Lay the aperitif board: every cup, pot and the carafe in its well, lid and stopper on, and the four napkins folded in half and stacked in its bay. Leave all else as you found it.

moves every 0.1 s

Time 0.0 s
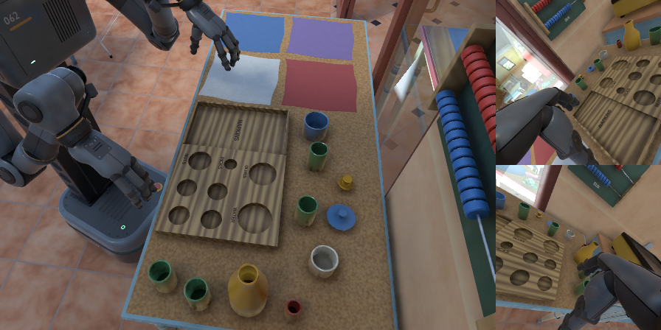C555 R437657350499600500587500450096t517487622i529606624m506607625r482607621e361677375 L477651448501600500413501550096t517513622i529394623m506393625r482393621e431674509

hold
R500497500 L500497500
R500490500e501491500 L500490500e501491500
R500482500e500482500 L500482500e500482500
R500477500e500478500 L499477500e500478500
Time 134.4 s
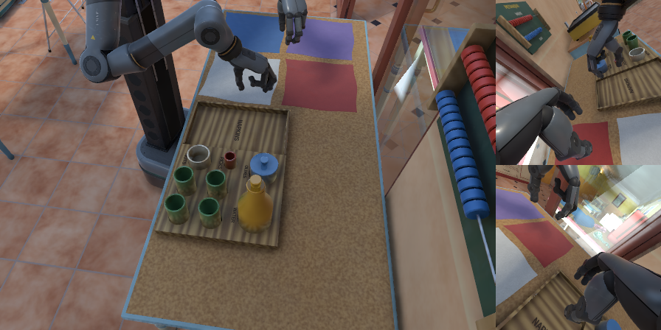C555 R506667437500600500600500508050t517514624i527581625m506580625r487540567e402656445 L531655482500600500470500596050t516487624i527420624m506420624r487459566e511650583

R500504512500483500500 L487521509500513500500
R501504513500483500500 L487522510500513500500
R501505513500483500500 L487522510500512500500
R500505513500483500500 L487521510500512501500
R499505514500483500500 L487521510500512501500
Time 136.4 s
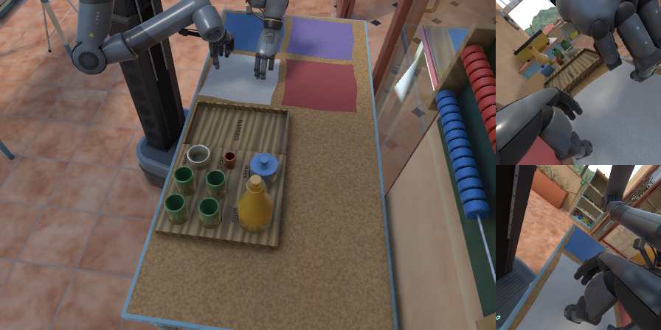C555 R478690496500600499526500597050t517514624i527581625m506580625r487540567e390658458 L516698493500600500521500598050t516487624i527420624m506420624r487459566e499655602

R491520514500495500500
R494518508500497500500
R497515505500498500500
R499511503
R500507500
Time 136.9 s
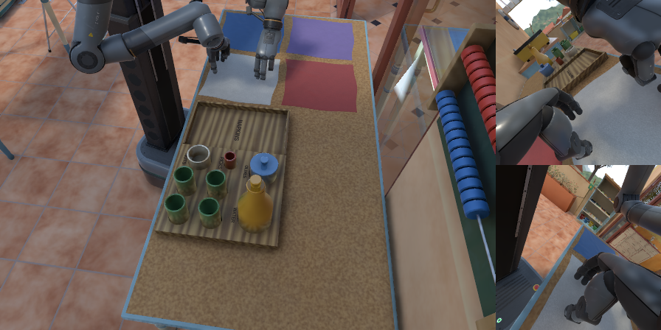C555 R475698500500600499520501598050t517514624i527581625m506580625r487540567e388657459 L516698493500600500521500598050t516487624i527420624m506420624r487459566e499655602

R500504499
hold
hold
hold
R500501500 L501502500
R501503500 L501504499
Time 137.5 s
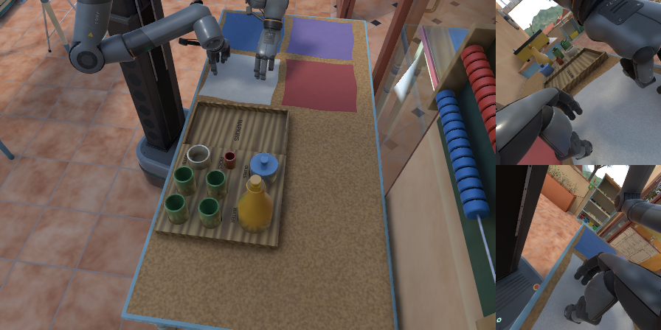C555 R475700500500600499521500598050t517514624i527581625m506580625r487540567e388657458 L516698493500600500521500598050t516487624i527420624m506420624r487459566e499655602

R501507501501500501500 L501507499499500500500
R502509501 L501509499
R502509501 L501510499499499500500
R502508501 L501509499
R502507500501500500500 L501507499499500500500
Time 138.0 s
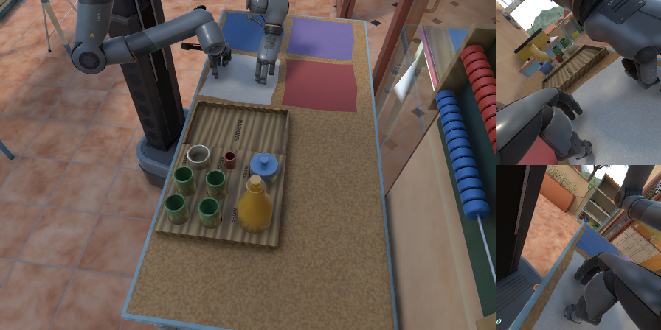C555 R476704500499600500521500598050t517514624i527581625m506580625r487540567e389657459 L517703492500600499520501598050t516487624i527420624m506420624r487459566e498655601

R501506500 L501505499
R500504500 L501504500
R500503500 L500502500
hold
hold
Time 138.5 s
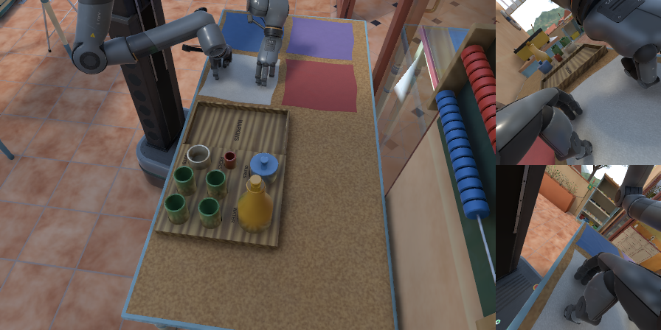C555 R477705500499600501521499598050t517513624i527581625m506580625r487540567e389658459 L517704492500600498520501598050t516487624i527420624m506420624r487459566e498655601

hold
L501501499
L501502500
L500502500
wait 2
Rt500505500i500495500m500495500 Lt501494500i500505500m500505500
hold
Ri499494500m500495500 Li500505500m500505500
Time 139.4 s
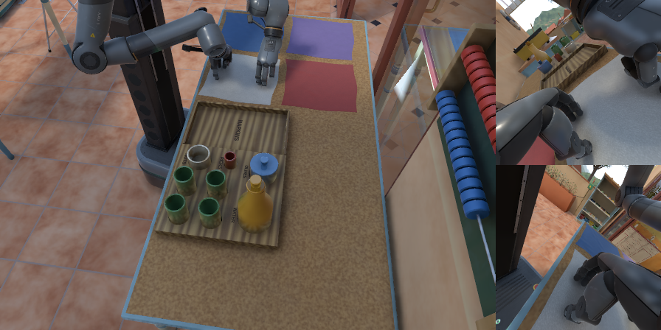C555 R477705500499600501521500598047t517514624i526577625m506577625r487540567e389658459 L517705492500600499520501598046t516486624i526424624m506424624r487459566e498655601

Ri499494500m500494500 Li500504500m500504500
Rt500505500i499493500m500495500 Lt500494500i500504500m500504500
Rt500501500i499493500m500494500 Li500504500m500504500
Ri499493500m500494500 Li500504500m500504500
Ri499493500m500494500 Li500504500m500504500
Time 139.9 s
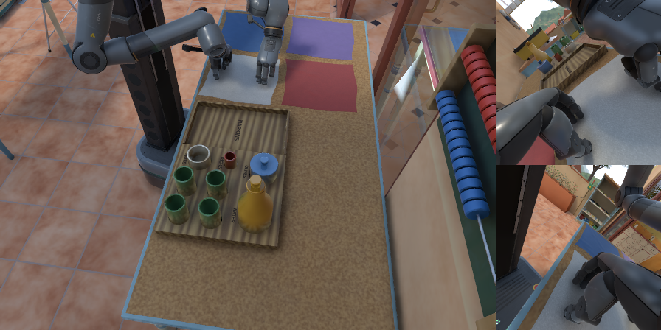C555 R477705501500600501521499598040t517513624i525568625m506570625r487540567e389658459 L517705492500600499520501598039t516486624i526430624m506430624r487459566e498655601

Ri499492499m500494499 Lt501493499i500504500m500504500
Rt500503499i501513498m500512499 Lt501500499i501489500m500489500
Rt500501500i502518498 Lt501502499m500487500
L500502499t500503500i501488500
Rt499500500i500505500m500504500 Li501492500m500494500
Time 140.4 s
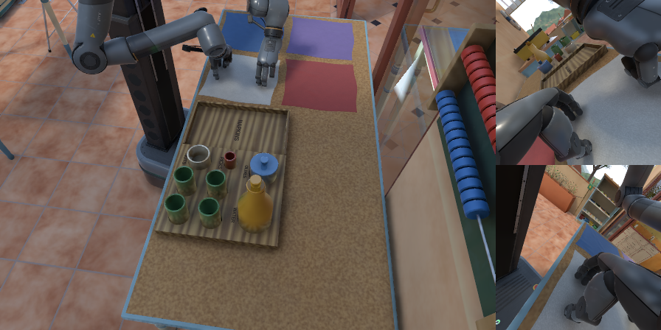C555 R477705500499600501521499598050t517514624i527583624m506580624r487540567e389658459 L517705492500600498520501598049t517486623i527421624m506421624r487459566e498655601

Ri500498500 Lm500496501
Ri500497501 Li500499500m500499500
Rt499499500 Li500502500
R500503500500499500500 L500503500
R500503500499499500500e500502503 L500503500501500500500
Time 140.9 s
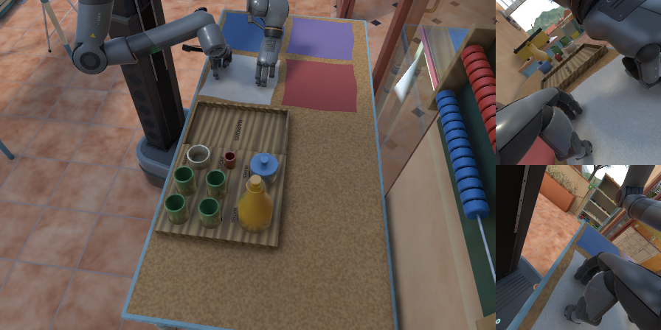C555 R477706501500600500520500598049t517514623i527580625m506580624r487540567e390658459 L517705492500600499520501598051t516487623i527419624m506419624r487459566e498656601

L500503500502500500500m500501500
R500503499499500501500 Lt501501501
Lt501500501m500500501
Lt500499500
Li500500501
Rm500501501
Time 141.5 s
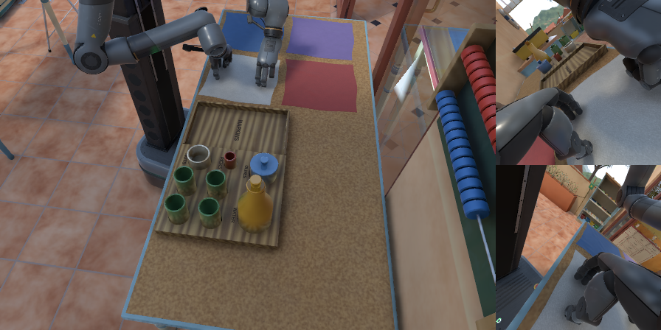C555 R477706501499600500520500598050t516514623i527580625m506580624r487540567e390658459 L517705492501600499520500598050t517487624i527420625m506420624r487459566e498656600

Rt500505501i499494500m500495501 L501504502t500495500i500505500m500505500
Rt500505500i499490499m500490500 Lt500490500
Ri500495500m500495500 Lt500495500m500505500
Rt500505500i500495500m500500499 Lt500495500i500505500m500505500
Rt500504500m500501500 Lt500495500i500505500m500505500
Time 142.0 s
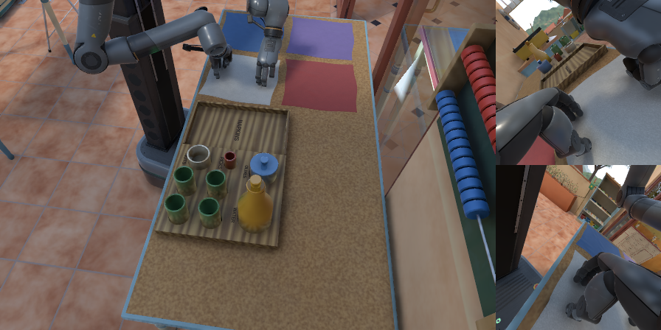C555 R477705501499600500520500598041t516518624i526573625m506578624r487540567e390658460 L517705492501600499520501598042t517483624i526426625m506423625r487459566e498656600

Li500505500m500501500
R500504499500500500500t500501500i500498500 Lt500494500
Rt501514497i499491498m500493498r500500499 Lt501491498i500503499m500504499
Rt503529492i499484496m500486496r500500497 Lt502476494i499510498m500512497r500500498
Rt504539486i498479494m500482494 Lt504464487i499517495m500519494r500500497
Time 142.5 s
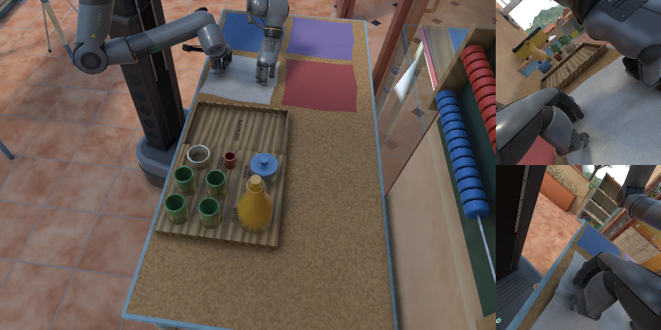C555 R477706501499600500520500598011t518538619i525563623m506567622r487540565e390658459 L517705492500600500520500598018t518467621i525433624m506431623r487459565e498656600

R500502499i499483495m500486496r500500497 Lt504467487i499518495m500518495r500500497
Rt501510497i499491498m500492499r500500497 Lt501484494i499512497m500510498r500500497
Rt500500502i499493499m500499502r500500497 Lt500499501i500505499m500503500r500500497
Rt500495504i500496500m500502503r500500497 Lt499504503i500502501m500501501r500500497
Rt500493504i500497500r500500497 Lt499507504i500500501m500499502r500500497
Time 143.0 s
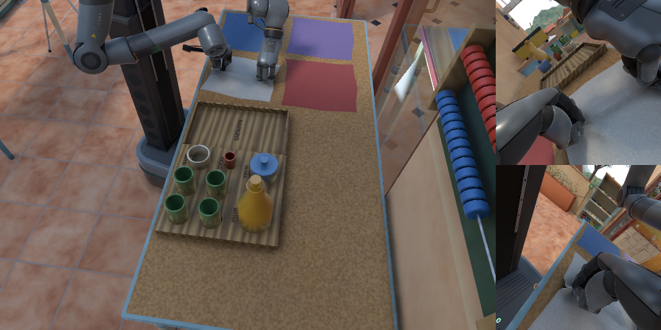C555 R477706501499600500520500598000t518546618i524556622m506560622r487540560e390658459 L517705492500600500520500598000t518454618i524444622m506441621r487459560e498656600

Rt500492504i500499501m500502502 Lt499508504i500500501
Rt499494503r500501498 Li500499501r500499497
Rt499495502i500500501m500501501 Lt500505502m500499501r500499498
Rr500502500 Lt500504502i500498502r500499500
Rt500498501i500500501r500501502 Lt500502501i500499501r500500502
Rt501509497i500494498m500494498 Lt501490497i500504499m500505499r500500503
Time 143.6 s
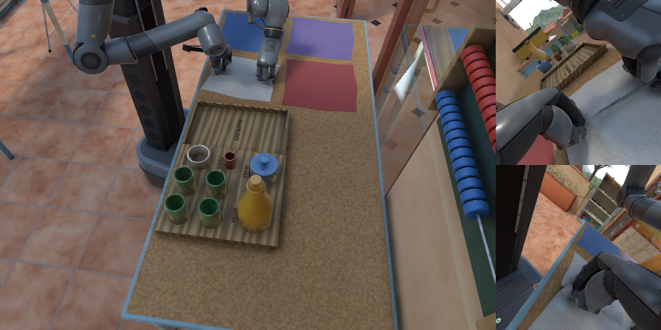C555 R477706501500600500520500598002t517540622i524555624m506561623r487542559e390658459 L517705492500600500520500598004t518462622i524444623m506439623r487458558e498656600

Rt503521490i499488495m500488495 Lt503476489i499511496m500512495
Rt504528485i499483493m500485493r500500499 Lt504470484i499515494m500515493r500499499
Rr500500498 Lt504477487i499515494r500499498
Ri499483492r500501498 Lt504479488i499516493r500499497
Rt500490505i500501501m500506505r500499506 L500503501i499517493m500508497
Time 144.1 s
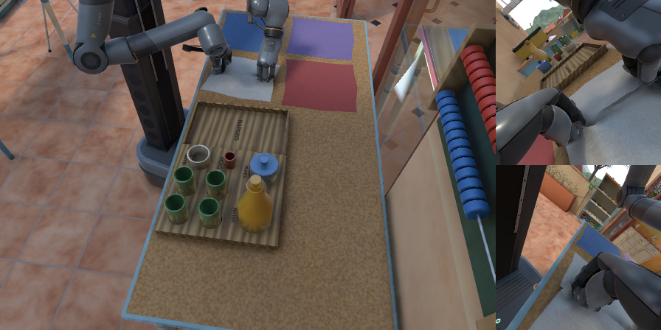C555 R477706501500600500520500598000t517548619i524554624m506552620r487542558e390658459 L517705492500600500520500598000t517451618i524445623m506449620r486457558e498656600

Rt500494505i500497501m500503505r500498509 Lt504479488
Rm500501503 Li499518492m500508496
Rt500502501i500495500m500496501 Lt505478487m500509495
Rt500504500i499494499m500495500
Rm500494500
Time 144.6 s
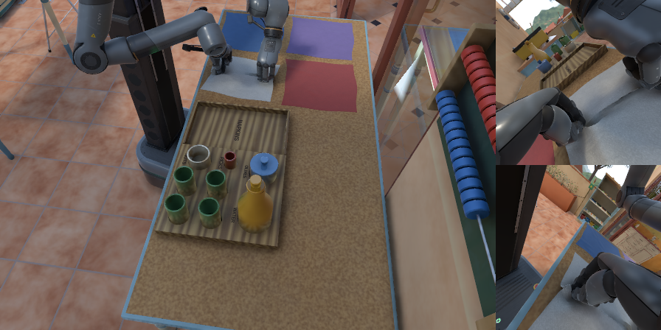C555 R477705501500600500520500598000t516543624i524553626m506554625r487540567e390658459 L517705492500600500520500598000t517451618i524445624m506450620r486457557e498656600

Rt501505499m500497499 Lm500508496
Rt503519493i499487495m500491495r500500498
Rt505532484i498480491m500485491r500500497
Rt507539478i498476489m500483489r500500497 Lt505477487
Rr500500497
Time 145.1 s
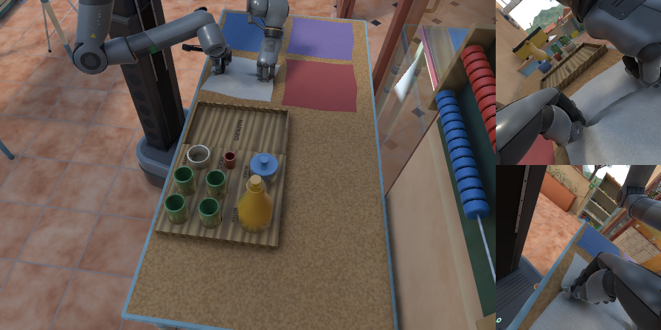C555 R476705500499600500520500598000t516545624i524551625m506549624r487540565e390658459 L517705492500600500520500598000t517451619i524445624m506450621r486457557e498656600

Rr500500497 Li499518492
Rr500500497 L500503501500500500500m500509495
Rr500500497 Li498519492
R501502500r500500497 L501502501
R501500500 L501500501
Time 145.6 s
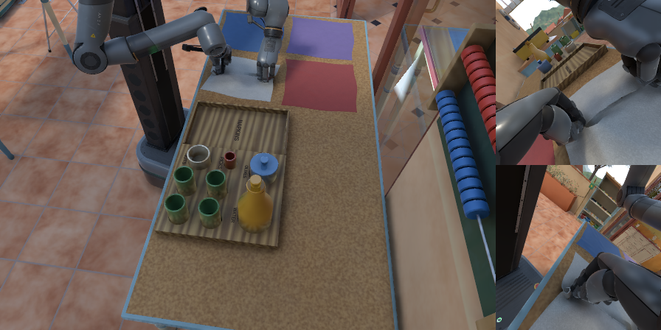C555 R476706500499600500520501598000t516546623i524551625m506548624r487540560e389658459 L517705492501600499520501598000t517451619i524446624m506450621r486457557e498656600

R502498500r500501498 L501497500t505476486m500509495
R502494500 L502493500
R502490500r500501499 L502489500i498520491
R501488500r500501499 L502486500m500510495
R502486499r500501499 L503483499
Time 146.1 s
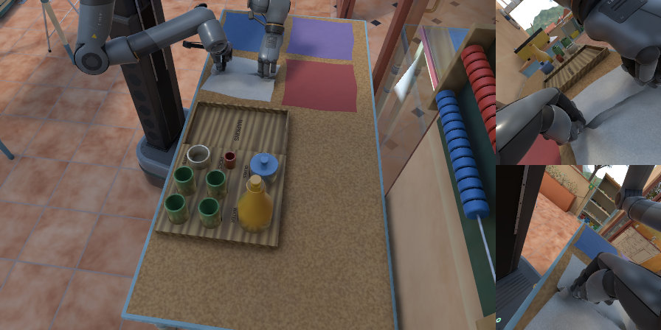C555 R477702500499600500520500598000t516546623i524551625m506548624r487542557e390658459 L518700492500600500520500598000t517451619i524446625m506450621r486457557e499655601

R504483499r500501499 L504481499
R505480498t501498500i500497499m500503501r500501500 L506479499t505475486
R507477497t501496500i500500499r500499504e509503500 L507477498m500510494
R509475496r500498506 L509476497501500500500e509496493
R511475495t501503499i500497499m500499500r500498507 L511475496501499500500t505475485i498521490
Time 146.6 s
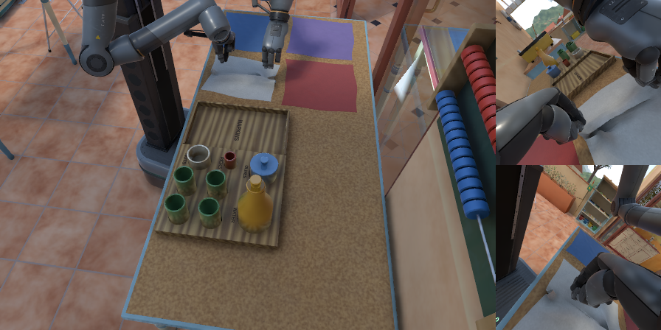C555 R481690499500600500520500598000t516543623i524553625m506551624r487541560e395660458 L521688491501600500520500598000t517451620i524445625m506450621r486457557e504652599

R513476493500499500500t504526488i499485494m500488493r500499503 L513475494
R515477492r500501499 L515477493500499501500
R515478490500499500500t502513495i499491496m500495497r500500497 L516478492
R514479488t502513495m500495497r500500498 L515478489500499500500
R513481484500499500500t502514494i499490496r500500499 L513481485500498500500
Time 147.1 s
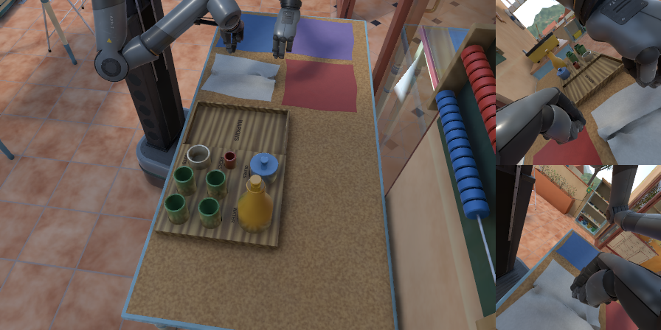C555 R488677494500600500519500598000t516545623i524553625m506549624r487541561e407662454 L529675487500600500518500598000t517451620i524445625m506450621r486457557e511649593

R510484480500498500500t503516493i499489495m500493496e517496484 L510483481
R507487476t503517492i499488495e511491477 L507487477500499500500
R505491473500499501500t503519492i499487495m500492496e505487473 L505490475500498499500
R502494474500499500500t504522489i499485494m500490494r500500499e500485475 L502494475
R500496475500499500500t503520491i499486494m500491495r500501499e497488481 L500496477
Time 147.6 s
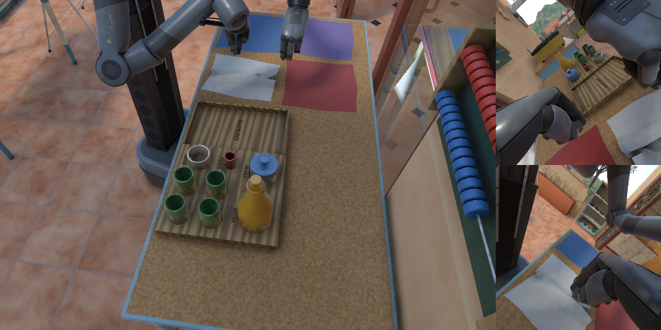C555 R492671482500600500516500599000t516546623i524553625m506549624r487541561e412657443 L532669476500600501516499599000t517451620i524445625m506450621r486457557e516645581

R499498478500499500500t503516493i499488495m500493496e496488483 L500497480500499500500
R500498481t503517493e496487482 L500498482
R500498483t503518492e497490487 L499499485
R500499485t503517493 L500499488
R499499488500499500500t503516493i499489495 L500498490499499500500
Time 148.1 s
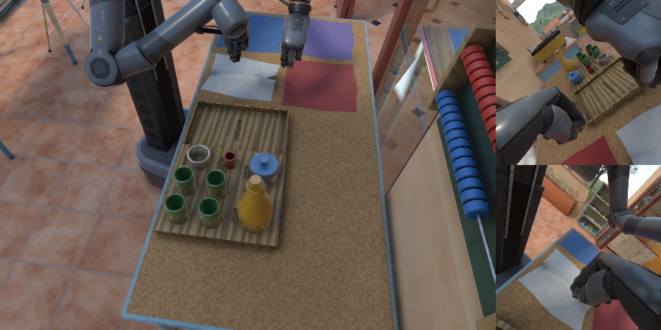C555 R491670471500600500515500599000t516545623i524553625m506549624r487542560e409651436 L532668465500600501515499599000t517451620i524445625m506450621r486457557e517643572

R499499492m500494496r500499501 L500498492
R500500495t503517492i499488495m500493496 L499500495
R500500496t503521490i499486494m500491495 L500500497
Rt504523488i499484493m500490494r500501499
Rt504524488m500489494
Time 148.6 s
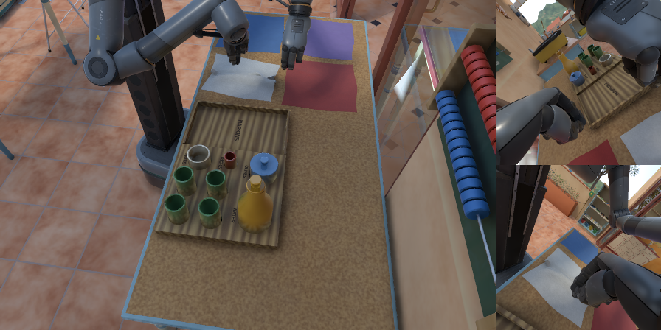C555 R491669468500600500514500599000t516546622i524553625m506549623r487541560e409651435 L532668463500600500514500599000t517451620i524445625m506450621r486457557e517643570

hold
Rr500500499
Rt504522489m500490494
Rt504521490i499485494
Rt504522489
Rt504521490m500491495
Rt503519491i499486494m500492495
Rt503518492
Rr500500501
Rt503519491
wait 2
Rt503520491
hold
Rt503519491
Rt503519492m500492496
hold
Rt503518492i499488495m500493496
Rt502511495i499491496m500496497
Rt502511496i499491497r500499501
Rt503516493i499488495m500493496
Rt503522490i499485494m500490495
Rt503517493i499487495m500493496
Rt502515494i499489496m500494497
Rt502511495i499490496m500496497
